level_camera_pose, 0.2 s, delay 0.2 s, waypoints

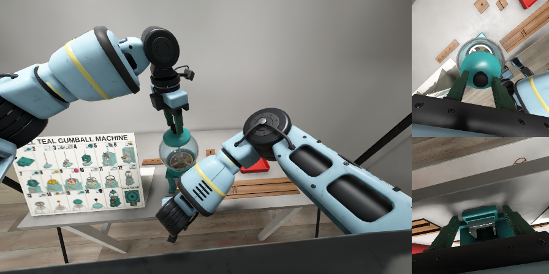R -90 556 247, -4 82 57, -100 0 -7, 84. L -97 262 342, 0 100 0, 65 0 -76, 45. Base. Camera 575, 0 67 74, 100 0 0
R477639312496582557400500493084 L476565335500600500565500424045 B500500500

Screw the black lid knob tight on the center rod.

R477637310496582557400500493084 L476563335500600500568500427050
